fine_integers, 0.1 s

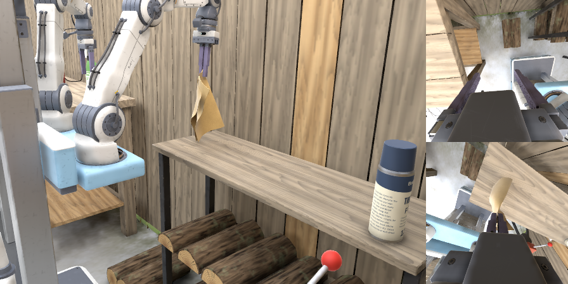R 693 -104 253, -15 -7 -99, 40 -92 0, 3. L 520 460 209, 0 0 -100, 0 -100 0, 80. Camera -115 -1121 421, 61 73 -30, 77 -64 1
69326,-10375,25318,30280,6263,-2544,299,52025,45979,20938,31408,-2,-5,8000

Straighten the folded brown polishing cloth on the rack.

68768,-10159,25839,30967,2878,-2614,575,52022,45979,20938,31408,-1,-3,8000
